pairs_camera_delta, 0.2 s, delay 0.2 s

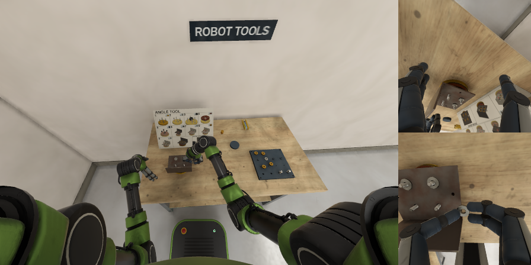R -40 195 871, -6 62 78, 99 -3 11, 11, tips 0 -16 129, 12 12 130, -12 12 131. L -306 223 829, 22 49 84, -50 -68 53, 126, tips 0 75 145, 12 -74 147, -12 -74 147. Base. Head 0 52. Camera 887, 0 -62 -78

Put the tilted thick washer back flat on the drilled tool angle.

R: position x=-40 y=+7 z=-6 rotation rx=-0.1 ry=+1.2 rz=+2.3 grip=-3 thumb thumb_x=+0 thumb_y=+1 thumb_z=-1 index index_x=+0 index_y=-3 index_z=-2 middle middle_x=+0 middle_y=-1 middle_z=+0 | L: position x=+0 y=+0 z=+0 | base forward=+0 left=+0 turn_left=+0.0 | head pan=-0.1 tilt=+0.0
